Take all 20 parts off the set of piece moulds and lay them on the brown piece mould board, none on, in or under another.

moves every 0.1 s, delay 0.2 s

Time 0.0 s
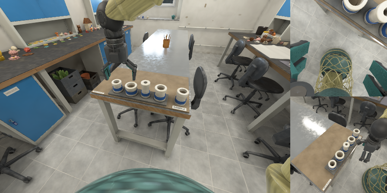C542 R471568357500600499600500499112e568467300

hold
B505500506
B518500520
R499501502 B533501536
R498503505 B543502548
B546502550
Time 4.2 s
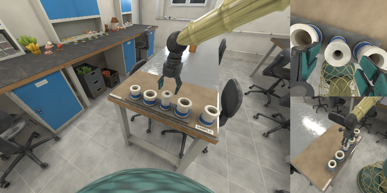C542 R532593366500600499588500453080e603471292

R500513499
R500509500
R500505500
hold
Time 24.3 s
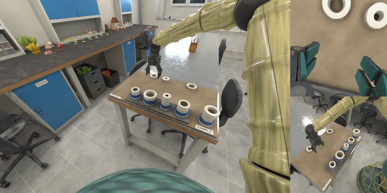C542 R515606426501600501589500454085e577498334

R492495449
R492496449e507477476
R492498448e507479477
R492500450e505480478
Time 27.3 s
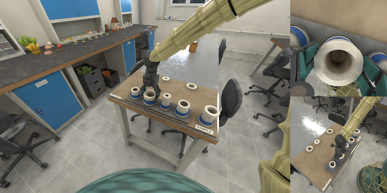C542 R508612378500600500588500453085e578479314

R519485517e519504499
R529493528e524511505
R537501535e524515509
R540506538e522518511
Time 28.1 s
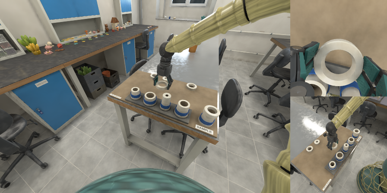C542 R534609402500600499589500453085e595489320

R539516536e513523515
R539517536e513524515
R538517536e511526515
R536518535e509526515
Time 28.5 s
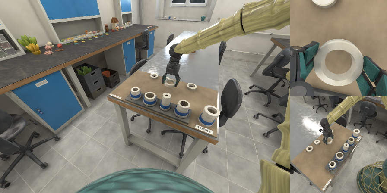C542 R553617420500600499588500453085e602500326

R533519532e508526515
R526517525
R518514518
R509511510
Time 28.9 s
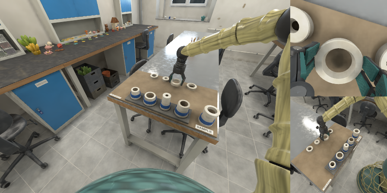C542 R566624432500600499588500453084e606511333

R503509503
R500505500
R499502500
hold
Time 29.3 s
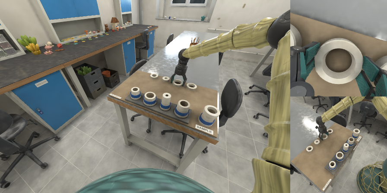C542 R569628435500600500588500453084e606514335

hold
R500500500
hold
hold
R499500500
R500499500
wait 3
R499500500500500500514
hold
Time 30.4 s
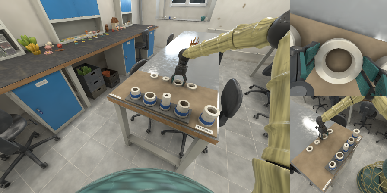C542 R569628435500600500588500453084e606514334

hold
hold
R499497499
R498489499
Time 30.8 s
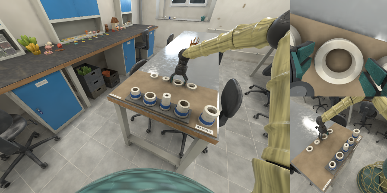C542 R569628435500600500588500453098e606514335

R495480497
R487474489
R479471480
R471471473e496474483
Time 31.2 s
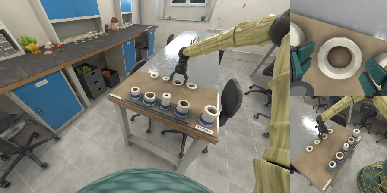C542 R566621433500600500588500453098e605509331

R466472469e495474482
R464474467e491473481
R463476466e489474482
R461478464e488475483
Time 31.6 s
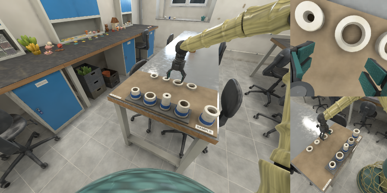C542 R554610422500600500588500453098e602497324

R461481464499500500505e487476483
R461483464e486478484
R461486464
R460489463
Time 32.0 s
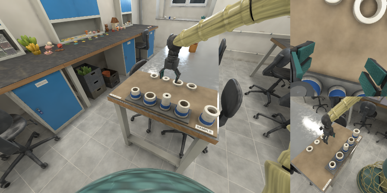C542 R536600404501600500588500453103e596486316

R459492462
R459499463e482487490
R462507465e482491495
R470517472
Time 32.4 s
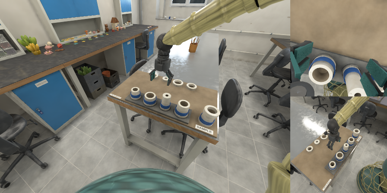C542 R518597388501600500588499453103e587477310

R478523480
R487524489
R495519496
R499510499500500501500
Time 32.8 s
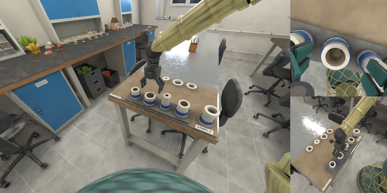C542 R508605378501600500588499453103e579476311

hold
hold
hold
R500511501e500505507
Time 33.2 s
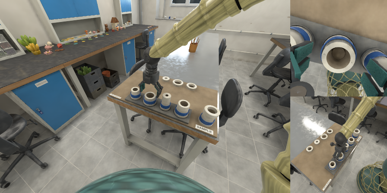C542 R508608378500600500588500453103e578477312

R500522501e497509512
R500526500e494509512
R500523500
R500517499
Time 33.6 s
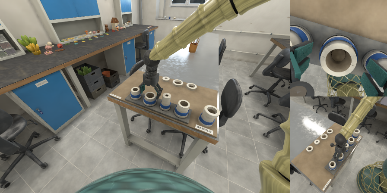C542 R508616378500600499588500453103e577480316

R500511500
R500505500
R500501500
hold
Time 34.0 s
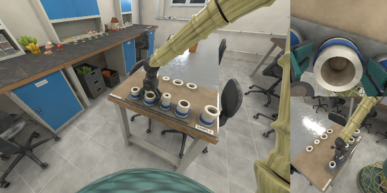C542 R508621378500600500588500453103e574482319

R499499500500500500471
hold
R500500500
hold
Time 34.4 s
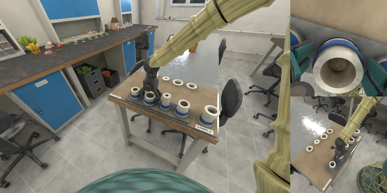C542 R508621378500600500588500453089e574481319

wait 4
R500501500
hold
hold
R500493500
R500484500
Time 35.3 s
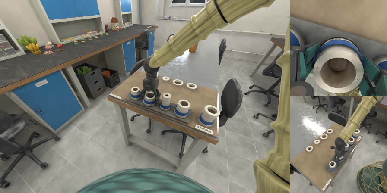C542 R508621378500600500588500453085e575482319

R500472499e511491488
R499466499e513490485
R499468503e509492488
R497475509e504497495
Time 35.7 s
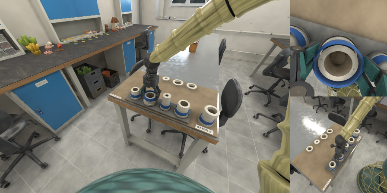C542 R508610378500600500588500453085e578478314

R492484522e496504506
R487491535e489511516
R484498544e484518524
R483503547e481522528
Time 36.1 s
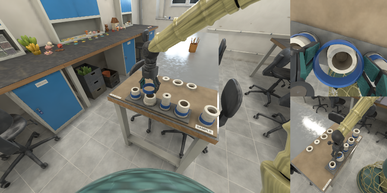C542 R504602390500600499588499453085e577479316

R483508547e479524529
R483510548e478526529
R483513548e477529529
R483514548e477531528
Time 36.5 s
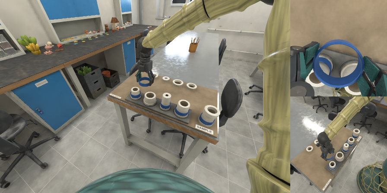C542 R497605411500600498588499453085e568490329

R483516547e476533528
R483518546e475535526
R484520545e475538525
R484521544e474541524
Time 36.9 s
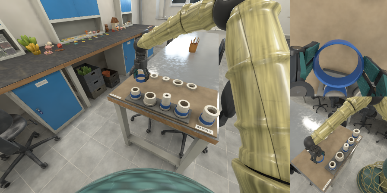C542 R490612429500600498588499453085e557506341

R485522541e474542522
R487524536e475541519
R490522526e481533513
R493519517e489524508
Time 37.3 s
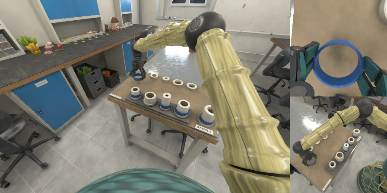C542 R484621446500600498588499453085e546524351

R497514508
R499510502
R500505500
hold
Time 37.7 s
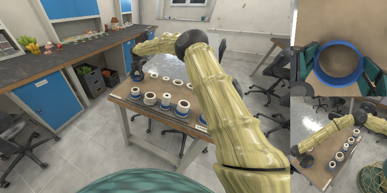C542 R482628451500600499588500453085e543532354

hold
R500500500500500500514
hold
hold
hold
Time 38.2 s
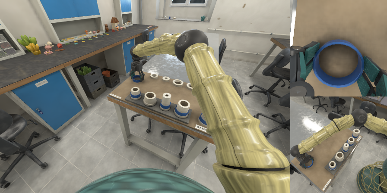C542 R482628451500600499588500453088e543532354

R500498499
R500489499
R500478497
R500471488
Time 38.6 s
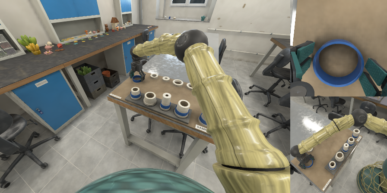C542 R482628451500600499588500453099e543531354

R500470477
R500473466
R501477458e519459479
R501481453e520460478
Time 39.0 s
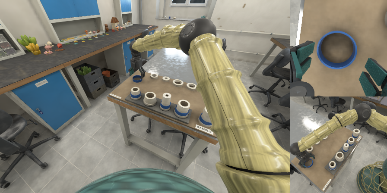C542 R482615442500600500588500453099e547517348

R500484452499500500488e517463477
R500487451e514465476
R500489450e513468476
R500491450e512470476
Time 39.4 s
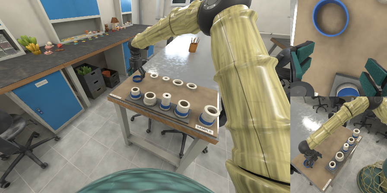C542 R483608421500600501588500453086e554500337

R500493450e510473476
R500495455e509477479
R500497462e507482482
R500500472e504488488
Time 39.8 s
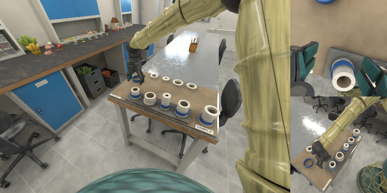C542 R483604400500600501588500453087e559487327

R500503481
R500502491
R500501497
hold
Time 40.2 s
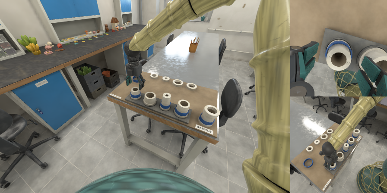C542 R483605391500600500588500453087e560483323

hold
R499513500
R499526500
R500531501
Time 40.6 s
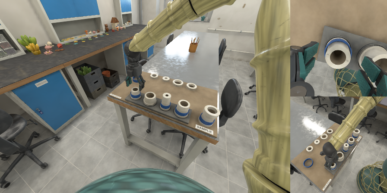C542 R483609391500600500588500453087e559484324

R500528500e496511511
R500520499
R500513500
R500506500
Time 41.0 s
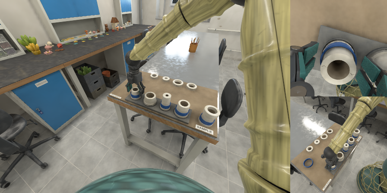C542 R483619391500600499588500453087e556489328

hold
hold
R500500500500500500471
hold
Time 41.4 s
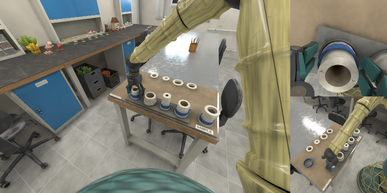C542 R483620391500600500588500453087e556489329

hold
hold
hold
hold
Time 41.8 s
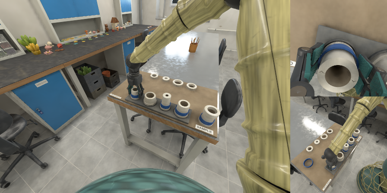C542 R483620391500600499588500453069e556489329

R500491500
R500480500
R500467499e509488488
R499459500e511487486
R498460505e508489489
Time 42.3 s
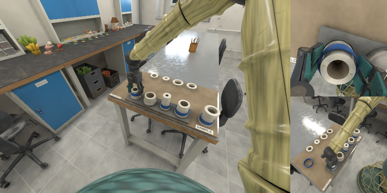C542 R483612391500600500588500453069e558486325

R496468512e503495496
R492482524e495506506
R488495534e488516516
R486510542e482525524
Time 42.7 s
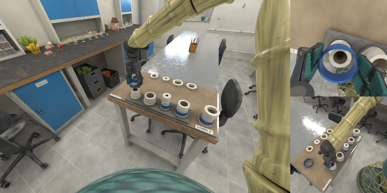C542 R481598397500600500588500453069e559484324

R485520545e478531528
R485529544e477536529
R486533542e478538528
R488537536e480538525
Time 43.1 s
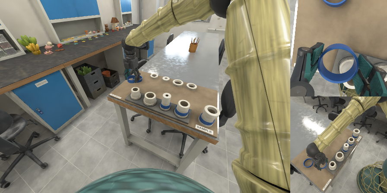C542 R475606415500600498588499453069e550498336

R490538530e483535520
R493534519e488527515
R497527508e494517509
R500519502
